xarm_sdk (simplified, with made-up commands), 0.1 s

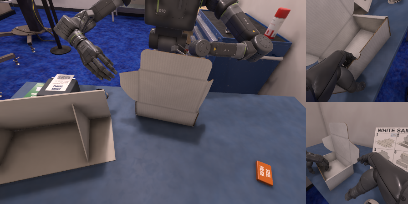R 520 -148 160, -19 67 -72, 84 48 23, 96, tips 15 -12 123, 21 106 124, 4 107 125, -12 107 122, -28 104 102. L 434 131 25, -7 2 -100, -95 31 7, 57, tips 15 -11 124, 21 -83 125, 4 -83 125, -13 -84 122, -28 -85 109. Base. Camera 1017 109 503, -72 -11 -69, -23 97 8
right.set_servo_cartesian([520.0, -147.6, 159.7, 162.1, -41.0, 131.8])
right.set_gripper_position(850)
right.move_thumb(15.4, -12.1, 123.0)
right.move_index(21.1, 105.5, 124.3)
right.move_middle(4.0, 106.5, 124.7)
right.move_ring(-12.3, 107.1, 122.0)
right.move_little(-28.3, 104.2, 102.3)
left.set_servo_cartesian([434.0, 130.5, 24.9, 175.8, -0.2, -108.1])
left.set_gripper_position(502)
left.move_thumb(14.9, -11.1, 124.2)
left.move_index(21.1, -82.6, 125.4)
left.move_middle(3.7, -82.9, 125.3)
left.move_ring(-12.8, -83.7, 121.7)
left.move_little(-27.7, -85.3, 109.1)
base.move(0.0, 0.0, 0.0)

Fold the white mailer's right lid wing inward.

right.set_servo_cartesian([562.7, -134.0, 147.0, 159.3, -43.3, 134.2])
right.move_thumb(15.4, -12.2, 123.3)
right.move_index(21.1, 105.5, 124.5)
right.move_middle(4.0, 106.4, 124.7)
right.move_ring(-12.5, 106.4, 122.0)
right.move_little(-28.3, 103.8, 102.6)
left.set_servo_cartesian([434.0, 131.1, 10.4, 175.9, -0.3, -108.1])
left.set_gripper_position(503)
left.move_thumb(14.9, -11.5, 124.3)
left.move_index(21.2, -82.2, 125.4)
left.move_middle(4.1, -83.1, 125.3)
left.move_ring(-12.8, -84.3, 121.7)
left.move_little(-27.5, -85.8, 109.1)
